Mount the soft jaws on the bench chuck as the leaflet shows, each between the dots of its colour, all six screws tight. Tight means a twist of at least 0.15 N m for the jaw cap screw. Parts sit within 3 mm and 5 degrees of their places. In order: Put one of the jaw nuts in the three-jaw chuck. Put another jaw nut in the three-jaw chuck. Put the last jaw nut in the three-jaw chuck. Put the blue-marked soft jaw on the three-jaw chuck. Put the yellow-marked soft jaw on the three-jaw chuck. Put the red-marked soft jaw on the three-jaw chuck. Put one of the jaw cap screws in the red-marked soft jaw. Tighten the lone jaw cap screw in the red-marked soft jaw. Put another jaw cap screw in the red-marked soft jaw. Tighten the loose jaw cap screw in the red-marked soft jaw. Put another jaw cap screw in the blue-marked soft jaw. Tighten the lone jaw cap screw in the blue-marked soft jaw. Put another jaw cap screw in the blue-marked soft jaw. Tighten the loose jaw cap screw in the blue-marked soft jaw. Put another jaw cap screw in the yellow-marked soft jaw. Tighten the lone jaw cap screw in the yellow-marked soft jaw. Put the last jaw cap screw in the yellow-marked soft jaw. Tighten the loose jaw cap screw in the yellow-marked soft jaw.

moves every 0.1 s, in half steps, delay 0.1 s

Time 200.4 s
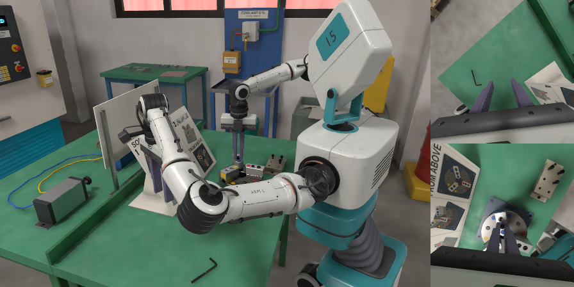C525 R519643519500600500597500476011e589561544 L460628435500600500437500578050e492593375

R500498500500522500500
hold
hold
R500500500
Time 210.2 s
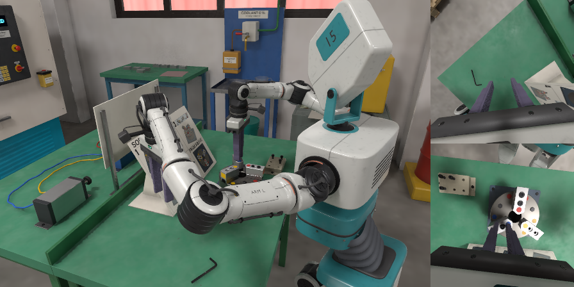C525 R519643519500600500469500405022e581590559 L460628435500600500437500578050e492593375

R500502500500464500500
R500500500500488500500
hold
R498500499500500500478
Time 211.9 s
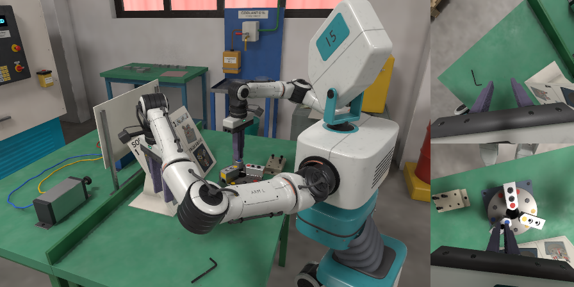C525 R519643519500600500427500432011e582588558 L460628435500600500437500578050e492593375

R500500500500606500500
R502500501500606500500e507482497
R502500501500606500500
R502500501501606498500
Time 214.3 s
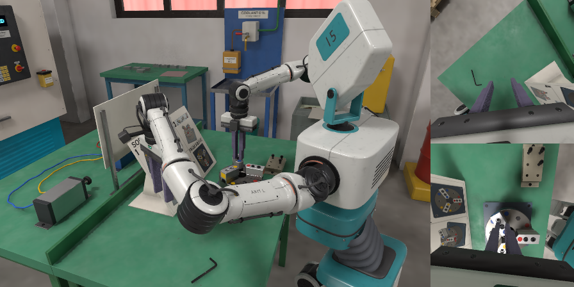C525 R519643519500600500587500451022e588563546 L460628435500600500437500578050e492593375

R499498502
R499498502500492500500
R500500500500454500500
R500502500500412500500e494520517
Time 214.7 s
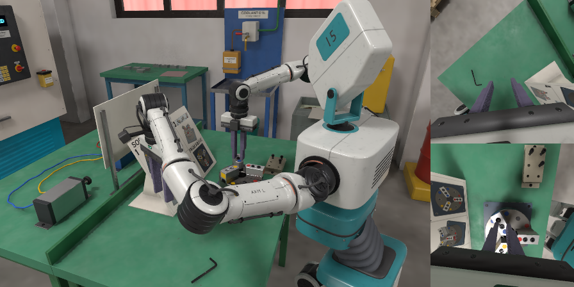C525 R519643519500600500590500457022e588563546 L460628435500600500437500578050e492593375

R500500500500394500500
R500500500500390500500
R500500500500390500500e494526517
R500500500500390500500
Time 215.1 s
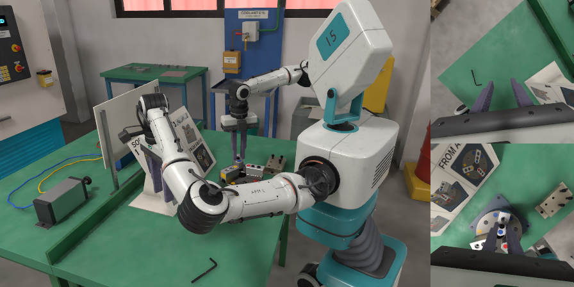C525 R519643519500600500594500534022e587568551 L460628435500600500437500578050e492593375

R500500500500390500500
R500500500500390500500e494522513
R500500500500390500500
R500500500500390500500
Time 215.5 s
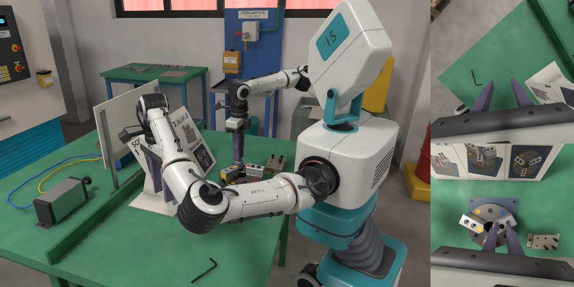C525 R519643519500600500528500596022e586575555 L460628435500600500437500578050e492593375

R500502500500390500500e495520508
R500500500502390501500
R500500500502390501500
R500500500500390500500e493522507
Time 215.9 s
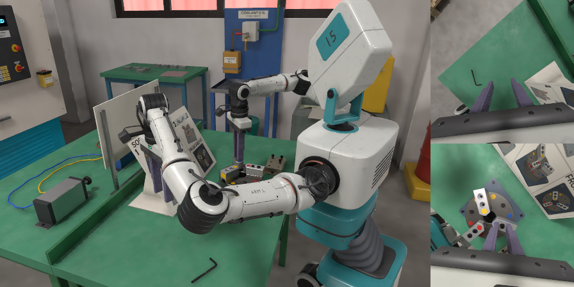C525 R519643519500600500457500590022e585578556 L460628435500600500437500578050e492593375

R499500502500390500500
R500500500500390500500e495516504
R500500500500390500500
R500500500500390500500e496512502
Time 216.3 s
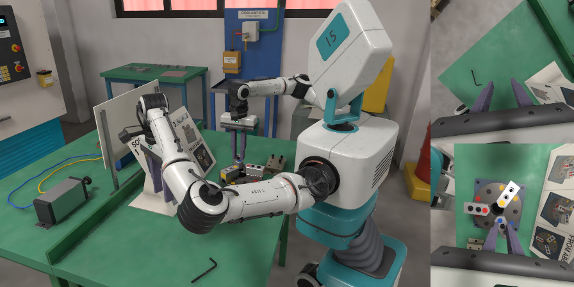C525 R519643519500600500404500529022e583583558 L460628435500600500437500578050e492593375

R500502500500390500500
R500500500500390500500
R500500500502390501500e496514502
R500500500500390500500
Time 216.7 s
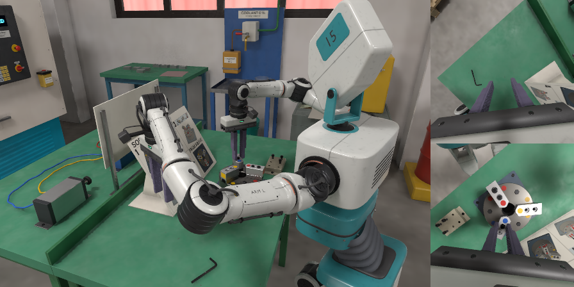C525 R519643519500600500420500440022e582588558 L460628435500600500437500578050e492593375

R500500500500390500500
R500500500499394502500e498510503
R500500500500410500500
R500500500500432500500
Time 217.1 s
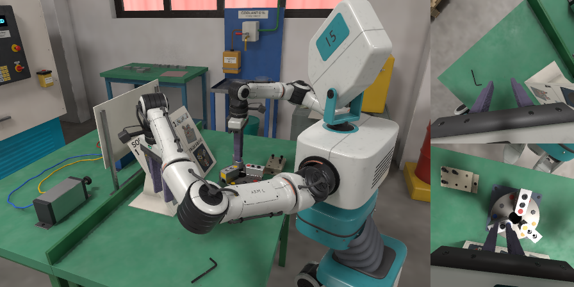C525 R519643520500600500484500401022e581590559 L460628435500600500437500578050e492593375

R500502500500462500500
R500500500
hold
R498500499500502500478
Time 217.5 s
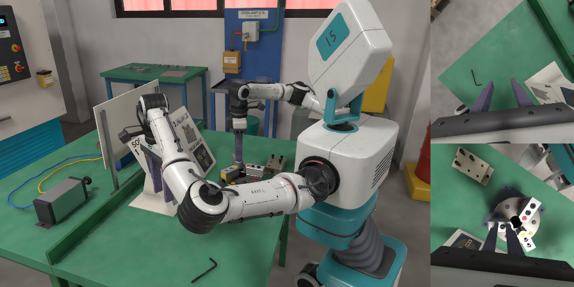C525 R519643519500600500501500400022e581591559 L460628435500600500437500578050e492593375

R500500500
hold
hold
R500500500
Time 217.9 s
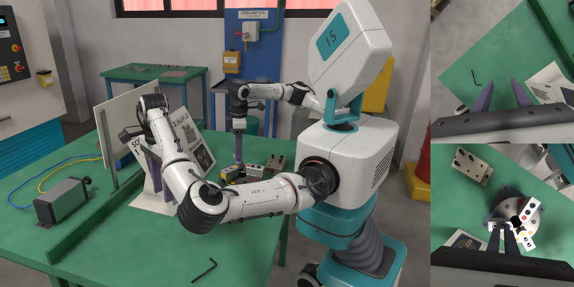C525 R519643519500600500501500400010e581591559 L460628435500600500437500578050e492593375

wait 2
R500500500500544500500
R500500500500588500500e506484499
R500500500500604500500
R500500500500606500500
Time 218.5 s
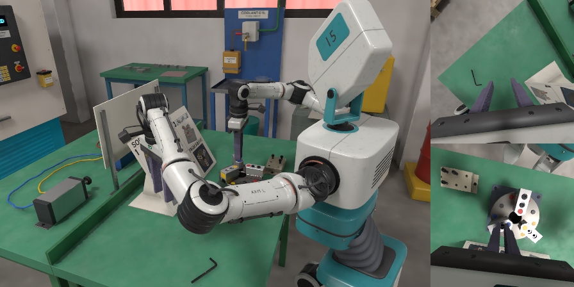C525 R519643519500600500451500413010e581589559 L460628435500600500437500578050e492593375

R500500500500608500500
R500500500500608500500e506484499
R500500500500606500500
R502500501500606500500e505480496
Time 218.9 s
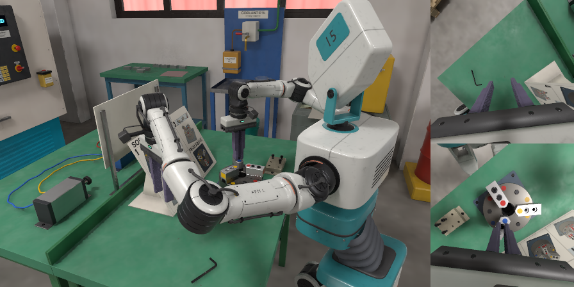C525 R519643519500600500406500466010e582587558 L460628435500600500437500578050e492593375

R502500501500606500500
R502500501500606500500
R502500501501606498500e504480493
R502500501501606498500
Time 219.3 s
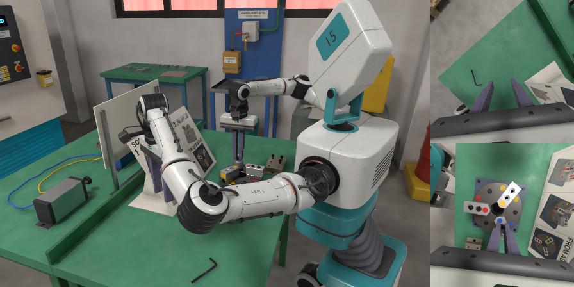C525 R519643519500600500410500544010e583584558 L460628435500600500437500578050e492593375

R502500501501606498500
R502500501500606500500e505478492
R502500501500608500500
R502500501501608498500e505476489
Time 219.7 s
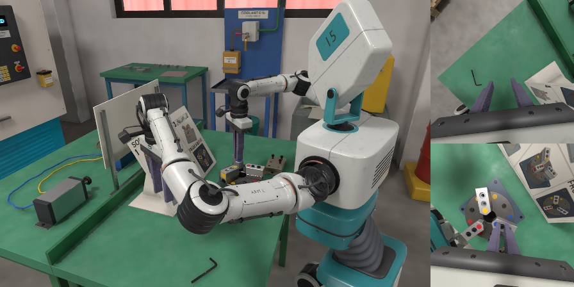C525 R519643519499600500470500595010e584579556 L460628435500600500437500578050e492593375

R503500499501606498500
R503500499500606500500e506476487
R503500499500606500500
R503500499500606500500
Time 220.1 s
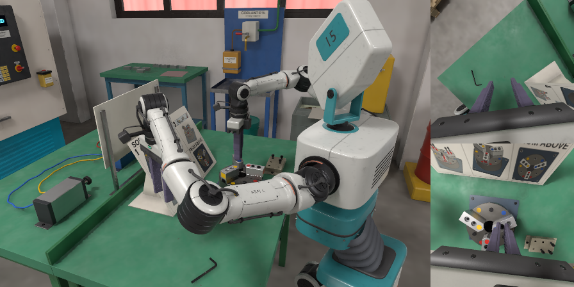C525 R519643519499600500548500588010e586574554 L460628435500600500437500578050e492593375

R503500499498606499500e505474484
R503498499498606499500
R503500499501606498500
R503498499501606498500e504472479
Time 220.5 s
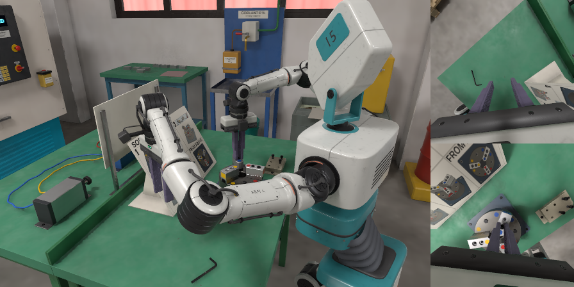C525 R519643519500600500599500516010e587568550 L460628435500600500437500578050e492593375

R503498499500606500500
R501498498500598500515e505474477
R501498498500562500512
hold
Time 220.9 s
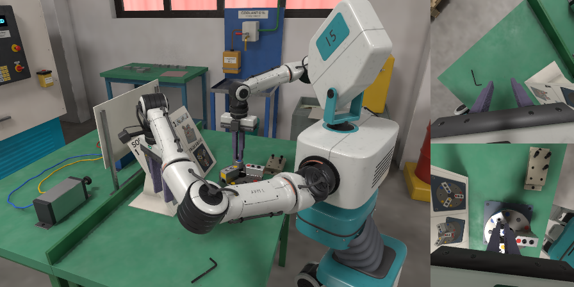C525 R519643519500600500589500454010e588564547 L460628435500600500437500578050e492593375

hold
hold
hold
R499502502501492498500
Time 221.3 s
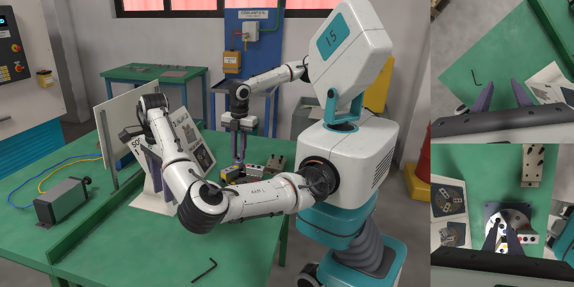C525 R519643519500600500587500451022e588563546 L460628435500600500437500578050e492593375

R500502500500454500500
R500500500500412500500e497520519
R502500501500394500500
R500500500500390500500e495524518
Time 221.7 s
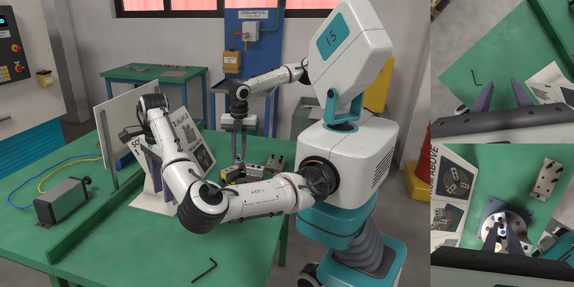C525 R519643519500600500600500493022e588565548 L460628435500600500437500578050e492593375

R500500500500390500500
R499500502500390500500
R499500502500390500500e493524515
R500500500500390500500
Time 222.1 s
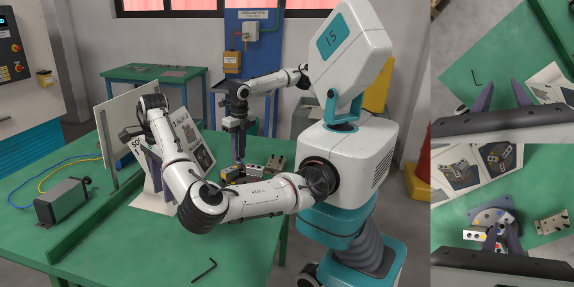C525 R519643520500600500572500569022e586572553 L460628435500600500437500578050e492593375

R501500498500390500500
R500502500500390500500e493520507
R500500500500390500500
R498500499500390500500
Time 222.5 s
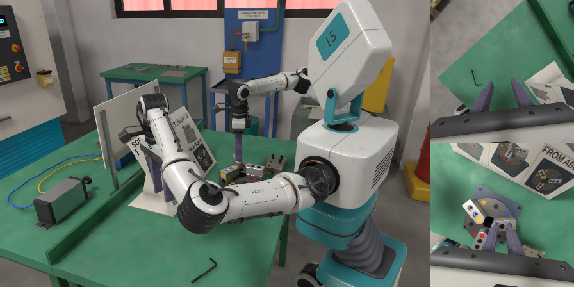C525 R519643520500600500497500600022e585577556 L460628435500600500437500578050e492593375

R500500500502390501500e493522507
R500500500502390501500
R500500500500390500500e495516504
R499500502500390500500
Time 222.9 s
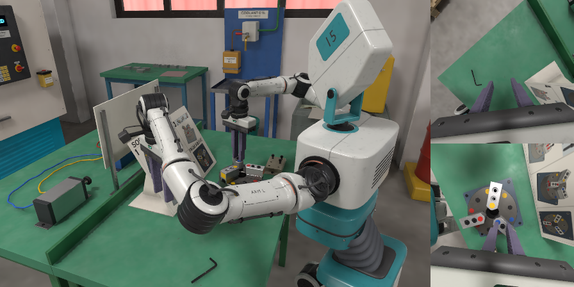C525 R519643519500600500424500565022e584582557 L460628435500600500437500578050e492593375

R500500500500390500500
R500500500500390500500e495516504
R500502500500390500500
R500500500502390501500e496512502
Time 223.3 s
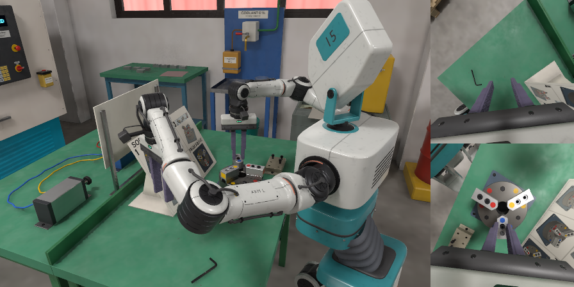C525 R519643519500600500401500487022e582586558 L460628435500600500437500578050e492593375

R501500498500390500500
R500500500500390500500e496514502
R500500500500390500500
R500500500500394500500e499510502
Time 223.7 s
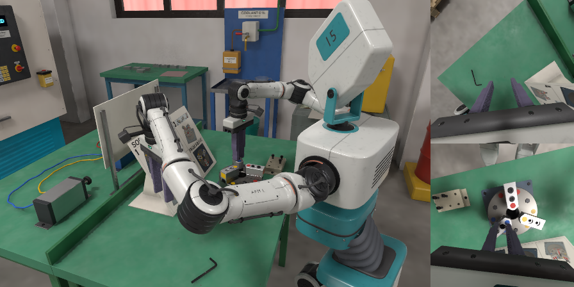C525 R519643519500600500451500413022e581590559 L460628435500600500437500578050e492593375

R500500500500410500500
R500500500500432500500
R500500500500462500500
hold
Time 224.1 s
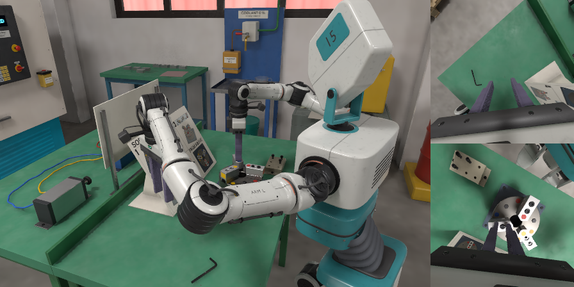C525 R519643519500600500499500400022e581591559 L460628435500600500437500578050e492593375

hold
R500502500500502500477
hold
R500500500
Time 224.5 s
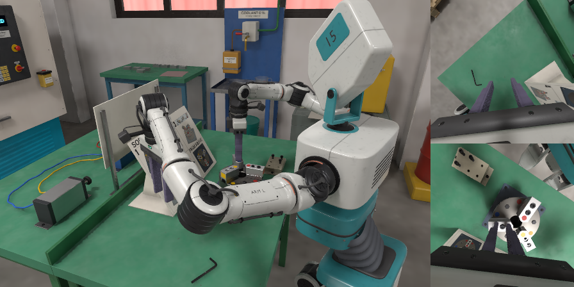C525 R519643519500600500501500400022e581592559 L460628435500600500437500578050e492593375

hold
hold
hold
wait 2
R500500500500542500500
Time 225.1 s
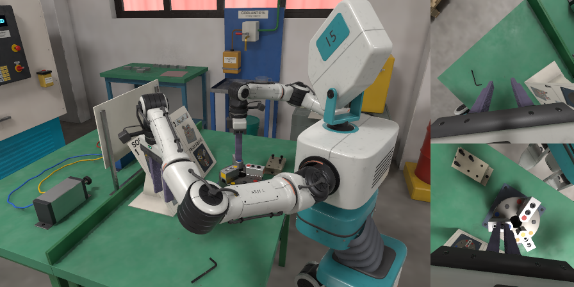C525 R519643519500600500501500400010e581592559 L460628435500600500437500578050e492593375

R500500500500584500500e506484499
R500500500500600500500
R500500500500602500500
R500500500500602500500
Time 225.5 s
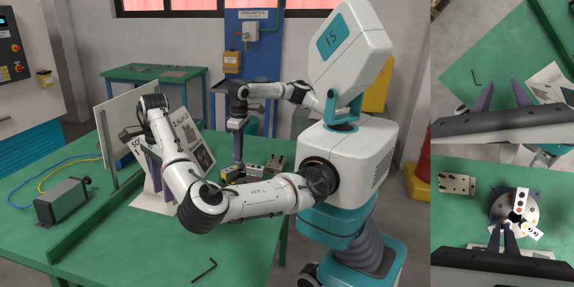C525 R519643519500600500453500412010e581589559 L460628435500600500437500578050e492594375

R500500500500600500500e506484499
R500500500500600500500
R502500501500602500500
R502500501500602500500e505482496
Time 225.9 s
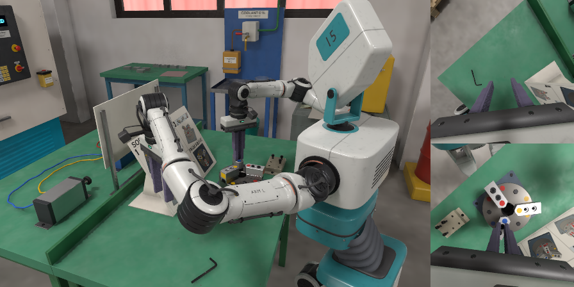C525 R519643519500600500405500469010e582587558 L460628435500600500437500578050e492593375

R502500501501602498500
R502500501501602498500
R502500501501602498500e504478493
R502500501500600500500
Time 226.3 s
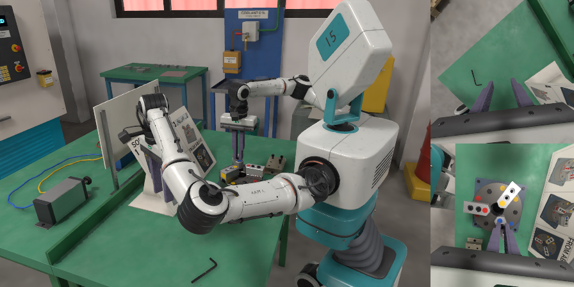C525 R519643519500600500410500545010e583584558 L460628435500600500437500578050e492594375

R502500501500600500500
R502500501501602498500e504480490
R502500501501602498500
R503500499501602498500
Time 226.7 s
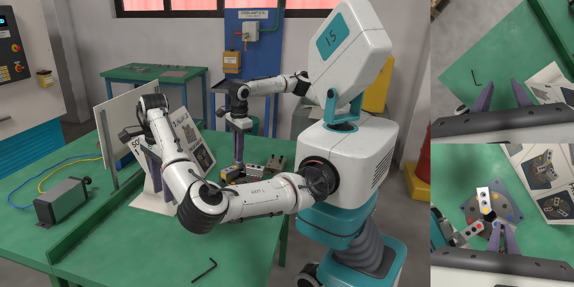C525 R518643519500600500466500594010e584579556 L460628435500600500437500578050e492593375

R503498499500602500500e506478490
R503498499500600500500
R503500499500600500500e506476487
R503500499498602499500
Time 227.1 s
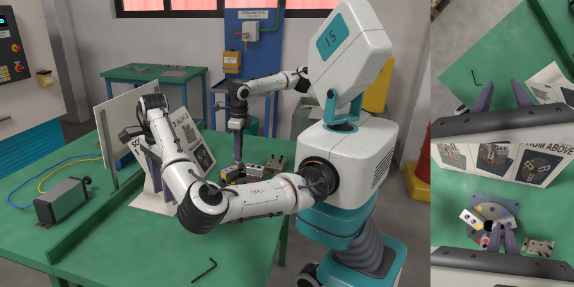C525 R518643519499600500541500591011e585575555 L460628435500600500437500578050e492594375

R503500499498602499500
R503500499501602498500e504474483
R503500499501594498514
R503500499500560500511
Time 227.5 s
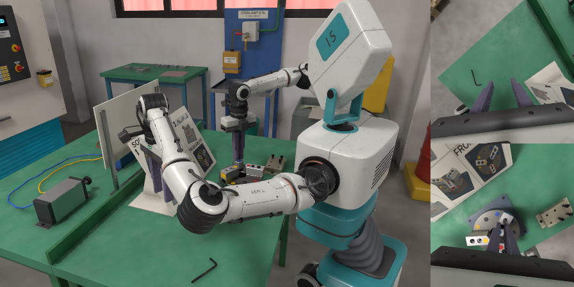C525 R519643520500600500593500537011e587570552 L460628435500600500437500578050e492593375

hold
hold
hold
hold
hold
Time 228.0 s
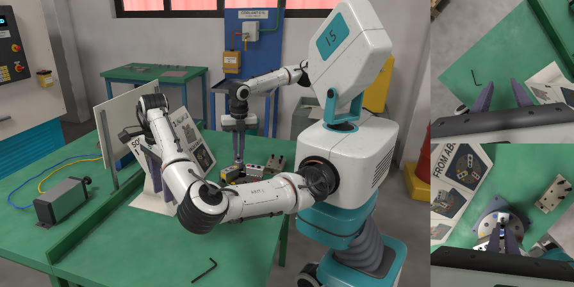C525 R519643519499600500599501512011e587568551 L460628435500600500437500578050e492593375

hold
R500500500
hold
R498500499500498500500
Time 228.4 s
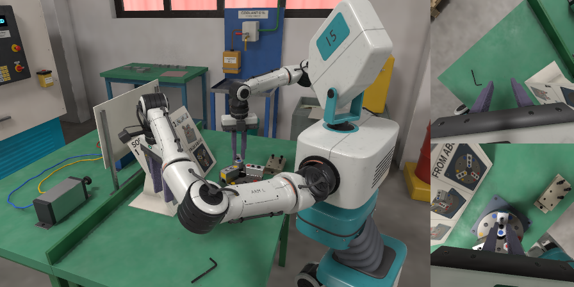C525 R519643519500600500599500512022e587568551 L460628435500600500437500578050e492593375

R500500500500488500500
R500502500500476500500
R500502500500472500500
R500504500500472500500e497504501
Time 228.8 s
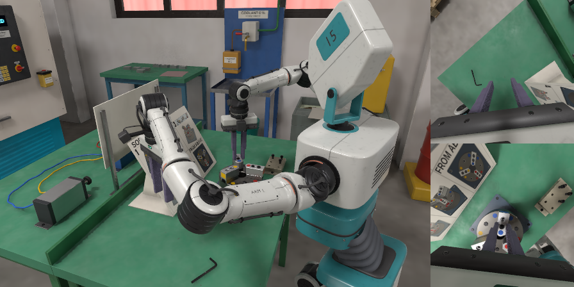C525 R519643519500600500598500521022e587569551 L460628435500600500437500578050e492593375

R499504502500470500500
R499506502500472500500
R499506502500484500500
R499506502500494500500
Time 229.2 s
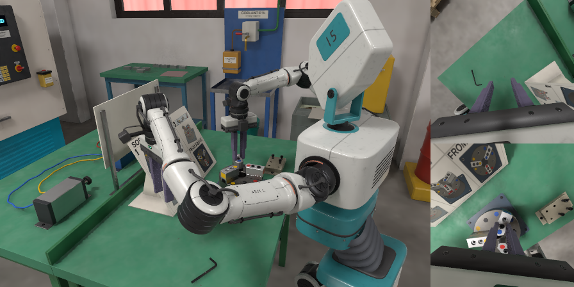C525 R519643519500600500591500541022e586570552 L460628435500600500437500578050e492593375

R499506502500498500478
hold
hold
hold
